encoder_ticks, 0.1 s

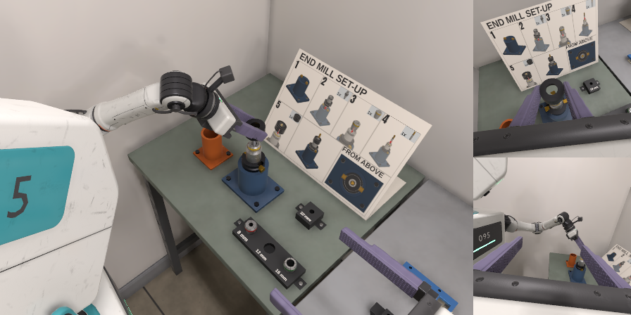R joints 47 39 -7 109 -52 79 -32, 384 -98 417, -10 99 -7, 100 10 -1, 128. L joints 59 58 -37 112 -121 83 32, 583 303 239, 69 -10 -72, -14 -99 0, 50. Torso joints 389. Camera 169 -229 918, 36 54 -76, 82 -57 -1
2577,2488,1966,3292,1461,2947,1680,128,2720,2711,1631,3327,674,2992,2408,50,389

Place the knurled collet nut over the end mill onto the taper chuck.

2576,2488,1967,3293,1461,2947,1680,128,2666,2731,1630,3337,668,2934,2391,40,389
